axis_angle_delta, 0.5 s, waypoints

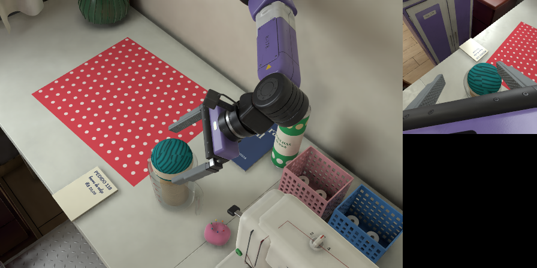R 264 -286 250, -48 53 -70, 58 79 20, 110. Camera -41 -705 954, 42 47 -78, 75 -66 0

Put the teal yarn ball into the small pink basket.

position: 2.1 4.0 -4.1; rotation: 0.28 0.90 -0.32 27.9
